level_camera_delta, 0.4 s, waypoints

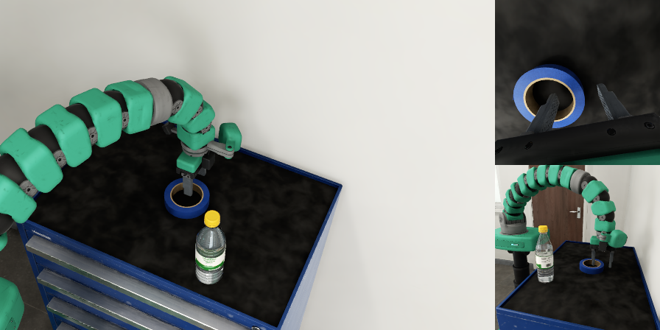R -43 1151 983, 0 100 0, 40 0 92, 65. Camera 2141, 6 74 67, 100 -8 0

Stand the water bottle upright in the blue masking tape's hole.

R511357445500500500500
